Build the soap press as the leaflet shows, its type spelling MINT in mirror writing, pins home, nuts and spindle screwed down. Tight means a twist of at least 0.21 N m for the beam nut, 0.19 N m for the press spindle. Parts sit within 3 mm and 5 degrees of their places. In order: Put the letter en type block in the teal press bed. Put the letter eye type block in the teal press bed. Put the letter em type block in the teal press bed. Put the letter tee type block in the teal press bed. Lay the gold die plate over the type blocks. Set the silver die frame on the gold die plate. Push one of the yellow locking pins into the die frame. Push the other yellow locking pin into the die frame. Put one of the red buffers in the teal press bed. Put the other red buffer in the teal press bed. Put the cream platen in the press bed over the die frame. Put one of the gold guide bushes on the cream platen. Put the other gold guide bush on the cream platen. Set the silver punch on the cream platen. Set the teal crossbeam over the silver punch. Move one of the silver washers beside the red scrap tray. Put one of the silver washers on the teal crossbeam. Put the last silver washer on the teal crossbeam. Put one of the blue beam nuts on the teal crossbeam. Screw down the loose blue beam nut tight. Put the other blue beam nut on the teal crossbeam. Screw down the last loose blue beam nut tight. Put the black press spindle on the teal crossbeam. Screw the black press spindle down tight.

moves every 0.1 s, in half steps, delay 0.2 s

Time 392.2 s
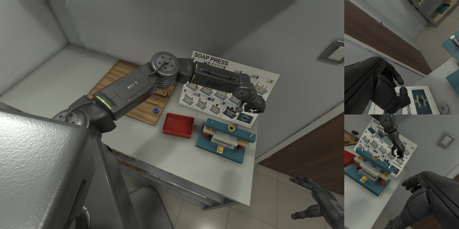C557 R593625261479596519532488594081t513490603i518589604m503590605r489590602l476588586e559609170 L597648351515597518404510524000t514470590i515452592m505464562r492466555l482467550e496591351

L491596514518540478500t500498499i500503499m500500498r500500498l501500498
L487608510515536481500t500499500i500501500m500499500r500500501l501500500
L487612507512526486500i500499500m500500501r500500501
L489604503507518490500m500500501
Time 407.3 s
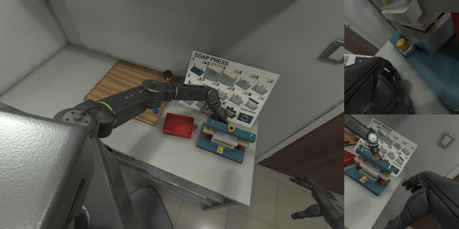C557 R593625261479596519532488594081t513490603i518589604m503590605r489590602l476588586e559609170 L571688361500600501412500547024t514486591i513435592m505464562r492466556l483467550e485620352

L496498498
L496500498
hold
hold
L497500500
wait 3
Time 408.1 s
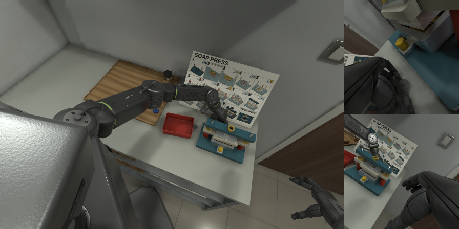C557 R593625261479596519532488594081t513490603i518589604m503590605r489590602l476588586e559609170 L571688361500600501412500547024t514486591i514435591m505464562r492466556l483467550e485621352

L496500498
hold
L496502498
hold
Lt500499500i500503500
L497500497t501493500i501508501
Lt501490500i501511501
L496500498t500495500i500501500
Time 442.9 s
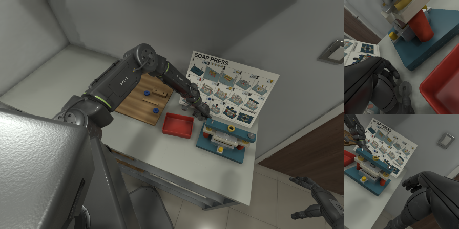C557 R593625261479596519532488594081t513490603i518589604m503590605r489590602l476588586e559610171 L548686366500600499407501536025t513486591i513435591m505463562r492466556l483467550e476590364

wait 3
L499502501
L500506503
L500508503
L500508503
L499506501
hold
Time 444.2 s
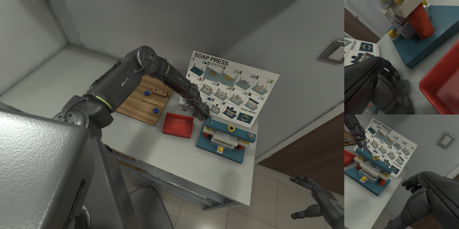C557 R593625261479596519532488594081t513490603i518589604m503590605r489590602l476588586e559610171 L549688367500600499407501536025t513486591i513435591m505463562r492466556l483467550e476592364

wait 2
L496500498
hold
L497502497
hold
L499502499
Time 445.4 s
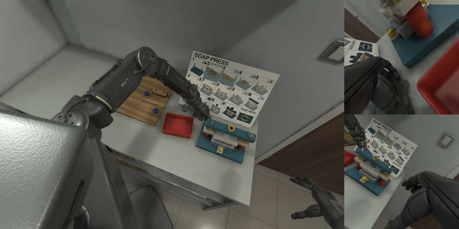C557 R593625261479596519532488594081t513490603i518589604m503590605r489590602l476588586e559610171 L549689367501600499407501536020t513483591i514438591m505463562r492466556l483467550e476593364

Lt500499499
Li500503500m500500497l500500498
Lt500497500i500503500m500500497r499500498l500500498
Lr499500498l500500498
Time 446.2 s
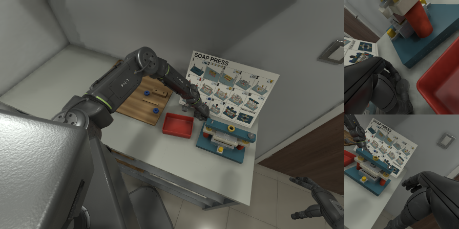C557 R593625261479596519532488594081t513490603i518589604m503590605r489590602l476588586e559610171 L549689367500600499407501536013t514479590i515442591m505463556r492466551l482467546e476593364

L499498499
Le494512503
Li500503500r500499499e481520507
Le476528509
Le473532509
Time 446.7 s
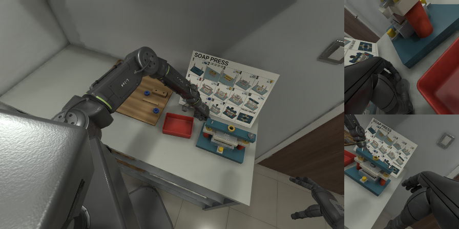C557 R593625261479596519532488594081t513490603i518589604m503590605r489590602l476588586e559610171 L549689367500600500407500536013t514478590i515443591m505463555r492465549l482466544e476593364

Le467538509
Le469540508
Le467546506
Le469550505
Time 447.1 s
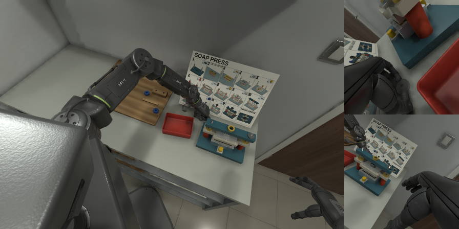C557 R593625261479596519532488594081t513490603i518589604m503590605r489590602l476588586e559610171 L549689366500600499407500536013t514478590i514442591m505463555r492464548l482466544e472597366

Le466552502
Le469556499
Le472558496
Le470562492
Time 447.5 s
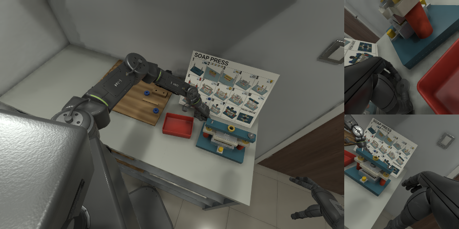C557 R593625261479596519532488594081t513490603i518589604m503590605r489590602l476588586e559610171 L549688366500600499407500536013t514478590i514442591m505463555r492464548l482466544e467604367

Le472564488
Le474568484
Le478568480
Le482570476
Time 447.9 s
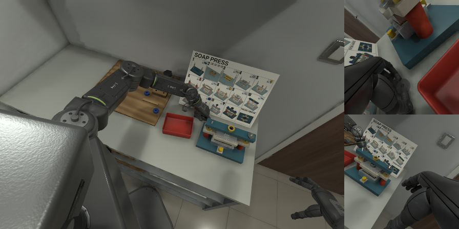C557 R593625261479596519532488594081t513490603i518589604m503590605r489590602l476588586e559610171 L549688366500600499407500536013t514478590i514442591m505463555r492464548l482466544e462612366

Le485572470
Le490574466
Le494576459
L497498500e498564463
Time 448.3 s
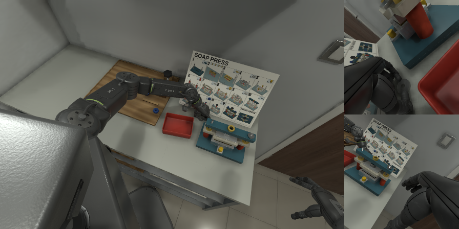C557 R593625261479596519532488594081t513490603i518589604m503590605r489590602l476588586e559610171 L549688366500600499407501536013t514478590i514443591m505463555r492464548l482466544e458623363

L497488500501498501500e499538476
L496478501501492501500
L491466503503482500500t500497499i501504498m500500501r500500501l500500501
L480458508500470500500
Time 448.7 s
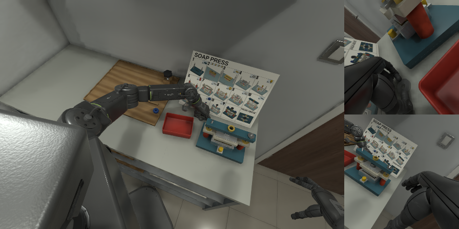C557 R593625261479596519532488594081t513490603i518589604m503590605r489590602l476588586e559610171 L549688367500600500407500535012t514478590i514443591m505463555r492464548l482466544e457632358

L470452515500460500500
L457452519500456500500
L449458521500456500500e436484514
L444462520500458500500e441528484
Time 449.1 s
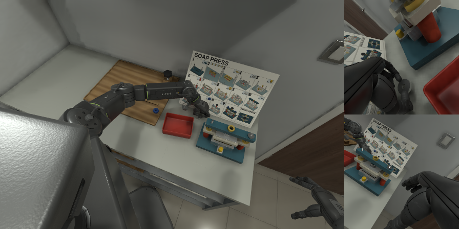C557 R593625261479596519532488594081t513490603i518589604m503590605r489590602l476588586e559610171 L546682368500600500403500523013t514478591i515443591m505463556r492464549l482466545e452631360

L426470527499458499500e441582443
L403478534500454500500e443618408
L377488545500448500500e440622388
L360496550500444503500e442608384
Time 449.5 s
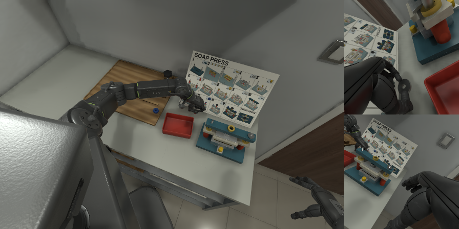C557 R593625261479596519532488594081t513490603i518589604m503590605r489590602l476588586e559610171 L539676371500600500400500500012t514478590i515443591m505463556r492464549l482466545e442633359

L349504550500442503500e446588388
L345510549501442504500e449570394
L346516547501444504500e456554401
L352518547500446506500e464542413
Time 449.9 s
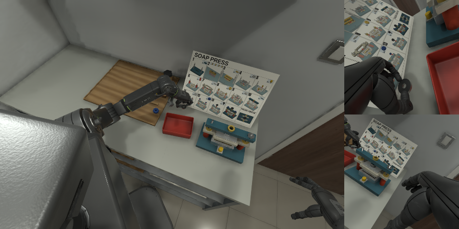C557 R593625261479596519532488594081t513490603i518589604m503590605r489590602l476588586e559610171 L520674378502600500404501473012t514478590i515444591m505463556r492464549l482466545e432651343

L356520546498448504500e471532423
L362522543500450503500e473526431
L375526539500456503500e476518443
L390530533500462503500e478512454
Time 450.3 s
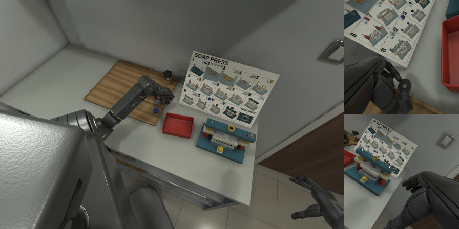C557 R593625261479596519532488594081t513490603i518589604m503590605r489590602l476588586e559610171 L498676386501600500416501446012t514478590i515444591m505463556r492464549l482466545e425658328

L416532525500474503500e484508466
L442532517500482503500e489506477
L466528508
L483522502t500498499i500502500
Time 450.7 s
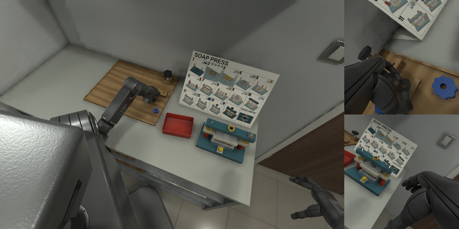C557 R593625261479596519532488594081t513490603i518589604m503590605r489590602l476588586e559610171 L480680393500600500429500429012t514478590i515444591m505463556r492464549l482466545e421660320

Lm500500501r500501501
hold
L499504499l501500501
hold
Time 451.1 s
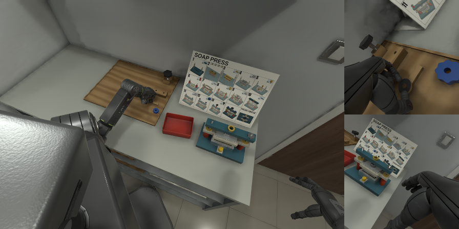C557 R593625261479596519532488594081t513490603i518589604m503590605r489590602l476588586e559610171 L476684394499600500432500426012t514478590i515443591m505463556r492465550l482466545e421661318

hold
L497500500
hold
hold
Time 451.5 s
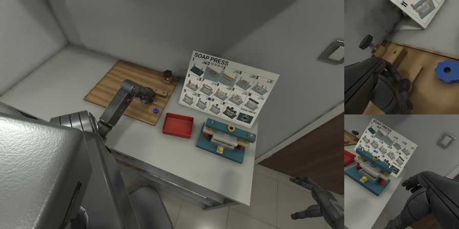C557 R593625261479596519532488594081t513490603i518589604m503590605r489590602l476588586e559610171 L476684394499600500432500426012t514478590i515443591m505463557r492465551l482466546e421661318

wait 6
Lt500499500i500502500
L499502499t500499500i500501500
L500502497t500501500i500499500
Lt500502500i500498500
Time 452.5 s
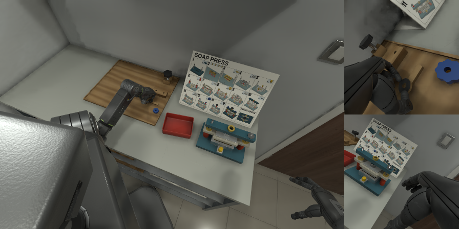C557 R593625261479596519532488594081t513490603i518589604m503590605r489590602l476588586e559610171 L476684394499600500432500426012t514478590i514443591m505463557r492465551l482466546e421661318

Lt500503500i500497500
Lt500503500i500497500
Lt499506500i499494500m500500502r500500502l500500501
Lm500500504r500501502
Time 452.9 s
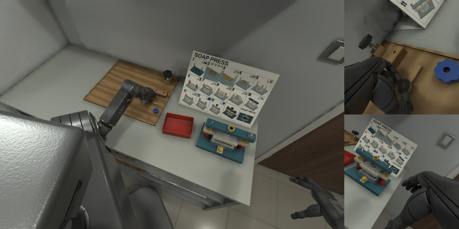C557 R593625261479596519532488594081t513490603i518589604m503590605r489590602l476588586e559610171 L476684394499600500432499426016t514480590i514441591m505463557r492465551l482466546e421661318

Lm500500504r500501503l500500501
Lm500500503l500500501
Lm500500502r500500502l500500501
L500496500l500500501
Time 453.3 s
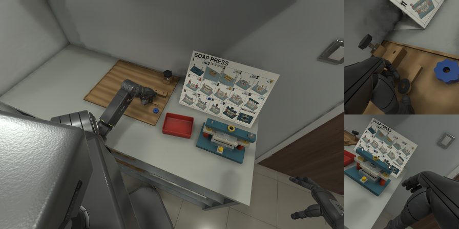C557 R593625261479596519532488594081t513490603i518589604m503590605r489590602l476588586e559610171 L476684394499600500432499426024t513486590i513435591m505463561r492466554l482466547e421661318

L497492500r500500501l500500501
L497484500r500500501l500500501
L496472498506502497500
L497460497517506495500
L496446493528512492500l500501501
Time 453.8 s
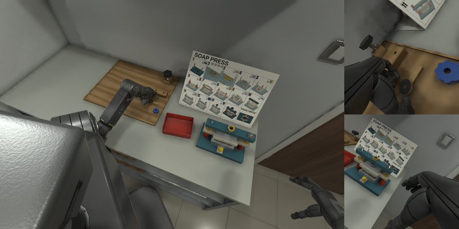C557 R593625261479596519532488594081t513490603i518589604m503590605r489590602l476588586e559610171 L476683394499600500432500426024t513486590i513435591m505463562r492466555l482466549e421661318

L497436489536516491500
L496428484538518488500
L493422484538520488500e462494472
L492420486539522485500e467494471
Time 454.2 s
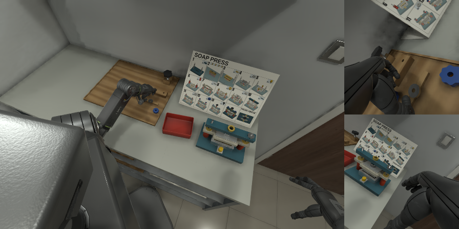C557 R593625261479596519532488594081t513490603i518589604m503590605r489590602l476588586e559610171 L476675393504599514428512432024t513486590i513435591m505463562r492466555l482467550e418661316

L492422486539522485500e481500468
L489428486539522485500e488502464
L489432486539524485500e484500466
L488438484537526484500e471492467
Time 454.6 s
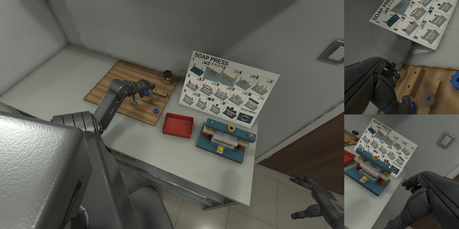C557 R593625261479596519532488594081t513490603i518589604m503590605r489590602l476588586e559610171 L475662392513593533423531445024t513486590i513435591m505463562r492466555l482467550e413660311

L489444483539526483500e463488469
L489452483537528481500e457484469
L489462483537528481500e448476472
L489472483534528481500e440468475
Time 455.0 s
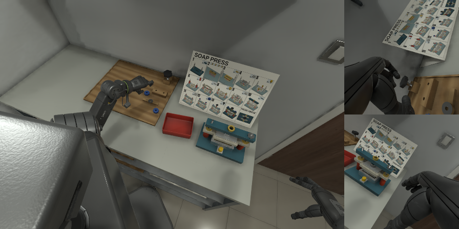C557 R593625261479596519532488594081t513490603i518589604m503590605r489590602l476588586e559610171 L474652390526583549420547463024t513486590i513435591m505463562r492466555l482467550e410660306

L488482484533530480500
L488488487529524481500
L490494493520516486500
hold
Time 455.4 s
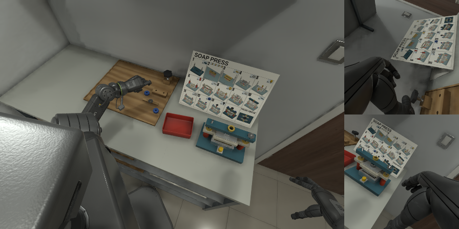C557 R593625261479596519532488594081t513490603i518589604m503590605r489590602l476588586e559610171 L474648387543570557421560486024t513486590i513435591m505463562r492466555l482467550e401656302

hold
hold
hold
hold
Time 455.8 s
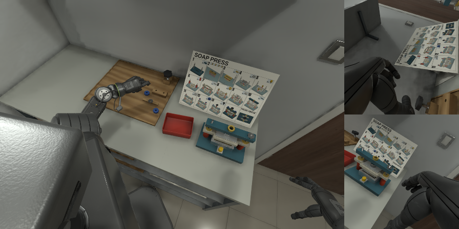C557 R593625261479596519532488594081t513490603i518589604m503590605r489590602l476588586e559610171 L473647387549564559423564494024t513486590i513435591m505463562r492466555l482467550e399654300

L499498499
L501498499501502501500
L511494497504508504500
L523492495508514506500e492490527
L536490494511520509500e491486539
L548486490515528510500e489484552
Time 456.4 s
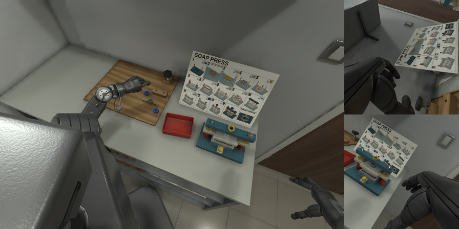C557 R593625261479596519532488594081t513490603i518589604m503590605r489590602l476588586e559610171 L474647387549564559423563495024t513486590i513435591m505463562r492466555l482467550e399654300

L560484487521536513500e491480566
L570482480525542515500e492476579
L578482475531550518500e492468590
L584482467533556521500e495458602
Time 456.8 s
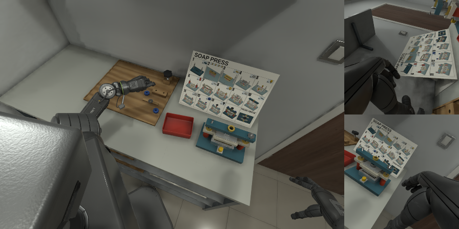C557 R593625261479596519532488594081t513490603i518589604m503590605r489590602l476588586e559610171 L481645385553562557420559510024t513486590i513435591m505463562r492466555l482467550e397652308

L587484458539562524500e500448610
L586488448542568526500e504436618
L582494441546574528500e510424623
L575500437547578529500e515410626
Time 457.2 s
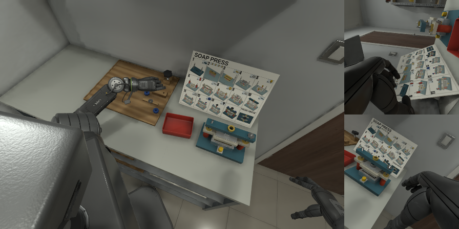C557 R593625261479596519532488594081t513490603i518589604m503590605r489590602l476588586e559610171 L494642381562559552422546542024t513486590i513435591m505463562r492466555l482467550e396646322

L564506434550584529500e525396628
L551514435550586532500e534380625
L535520436550588532500e542364620
L521526441547588535500e554350612
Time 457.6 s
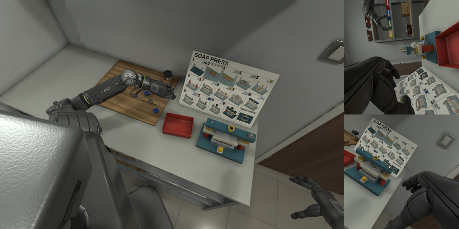C557 R593625261479596519532488594081t513490603i518589604m503590605r489590602l476588586e559610171 L507642371572557539441519579024t513486590i513435591m505463562r492466555l482467550e398634341

L510530449540580539500e565340601
L501532466534562539500e569342581
L499526484529536530500e558356555
L503512503527514513500e542388535
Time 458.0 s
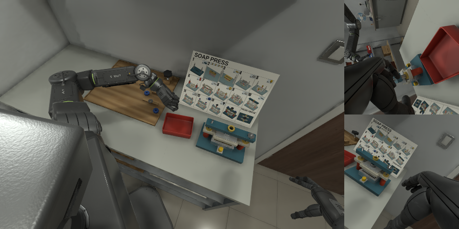C557 R593625261479596519532488594081t513490603i518589604m503590605r489590602l476588586e559610171 L512646361575563520483489598024t513486590i513435591m505463562r492466555l482467550e405612359

Re501502501 L510498513526502492500e519416515
L518482519528498474500e506440503
L521472525531498463500e487456495
L519466532532494456500e480470491
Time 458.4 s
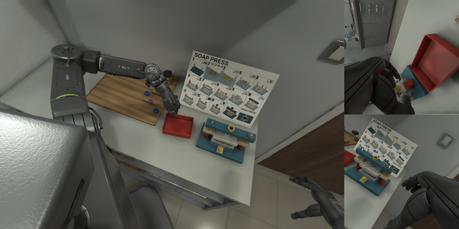C557 R593625261479596519532488594081t513490603i518589604m503590605r489590602l476588586e559610171 L514650360571568520499473596024t513486590i513435591m505463562r492466555l482467550e413593366

L516464537525484454500e472482488
L515466544500458456500e476496490
L516476551451418461500e482510492
L515490563400382465500e490520496
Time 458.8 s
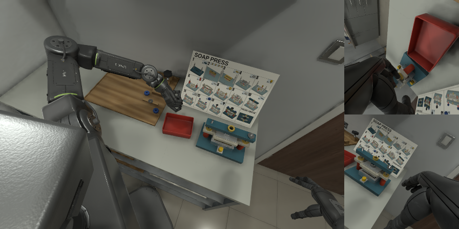C557 R593625261479596519532488594081t513490603i518589604m503590605r489590602l476588586e559610171 L518644365583547531489459591024t513486590i513435591m505463562r492466555l482467550e411587365

L511500570368362469500e496522501
L501498574358358470500e501518501
L488478572368364469500e494510500
Re501504504 L472448566393378469500e482502490
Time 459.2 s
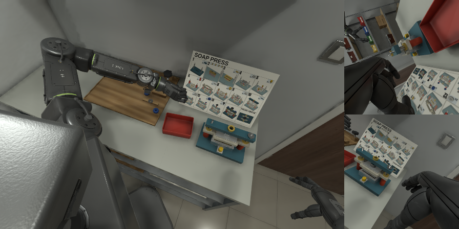C557 R593625261479596519532488594081t513490603i518589604m503590605r489590602l476588586e559610171 L520641374569549553439500579024t513486590i513435591m505463562r492466555l482467550e409588364

L453424555423394474500e469494485
L434416544447412482500e458494476
L417432535459426492500e446496469
L399460527465434501500e440506463
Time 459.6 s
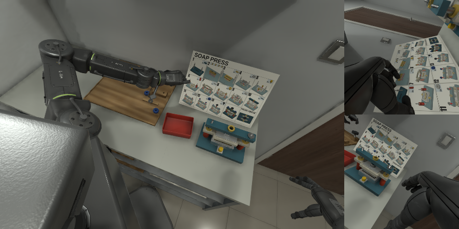C557 R593625261479596519532488594081t513490603i518589604m503590605r489590602l476588586e559611171 L517636386541575552410543510024t513486590i513435591m505463562r492466555l482467550e406589363

L386492520460440508500e439514459
Re500500500 L379524513457446513500e440524455
Re500500500 L377548501453452514500e443532452
L384564489450458514500e449536452
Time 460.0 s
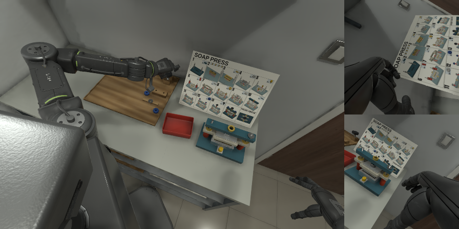C557 R593625261479596519532488594081t513490603i518589604m503590605r489590602l476588586e559611171 L502628391523585548416542467024t513486590i513435591m505463562r492466555l482467550e397589357

L394570476449464513500e456540454
L412570468450472512500e463542458
L429566463454478510500e473540465
L446556461460484508500e481538471
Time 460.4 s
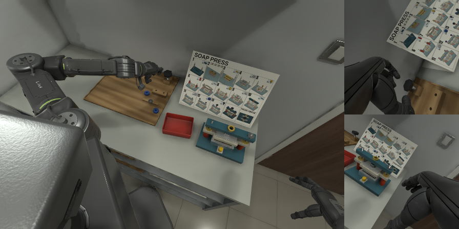C557 R593625261479596519532488594081t513490603i518589604m503590605r489590602l476588586e559610171 L483637391507596528425524439024t513486590i513435591m505463562r492466555l482467550e388594350

L461544465467488503500e486532477
L474530472477492502500e489524483
L483518483484496501500e493514490
L490508490
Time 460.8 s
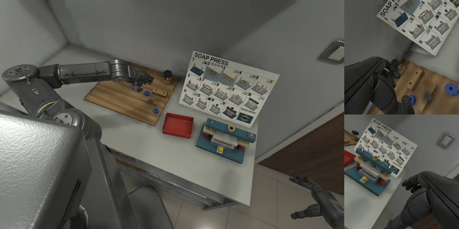C557 R593625261479596519532488594081t513490603i518589604m503590605r489590602l476588586e559610171 L473647385501600507431505428024t513486590i513435591m505463562r492466555l482467550e384600344

hold
L497500497
hold
hold
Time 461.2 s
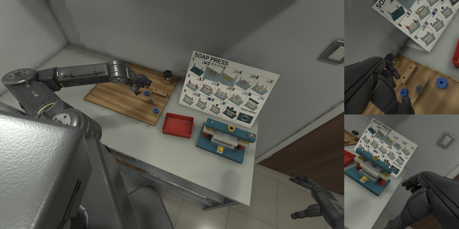C557 R593625261479596519532488594081t513490603i518589604m503590605r489590602l476588586e559610171 L471649382500600500432500427024t513486590i513435591m505463562r492466555l482467550e383602343

Lt500501501i500499501
Lt501503505i500495507m500500507
Lt502510512i502487513m499495524
Lt502518512i504481511m499473538
Lt501520507i504482504m500454533
Lt499515501i505491500m501456518
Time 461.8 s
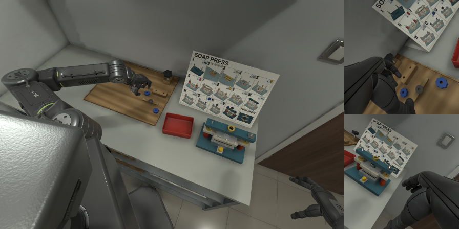C557 R593625261479596519532488594081t513490603i518589604m503590605r489590602l476588586e559610171 L471649382500600500432500427037t515492599i514424602m505462579r492466555l482467550e383602343

Lt498507500i503496500m502472504
Lt498503500m501488500
hold
Lm500498500
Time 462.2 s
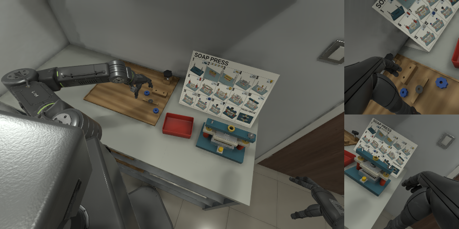C557 R593625261479596519532488594081t513490603i518589604m503590605r489590602l476588586e559610171 L471649382500600500432500427081t514510603i519410604m505413605r492466555l482467550e383602343

L501496501500498500500t500496501i500508501m500505500
L510488510500494500500t500490501i500513501m500511500
L518490522500490500500t500486501i500514501m500512500
L525512532500488500500t499487500i500512500m500512500
L527548537500488500500t499488500i500511500m500512500
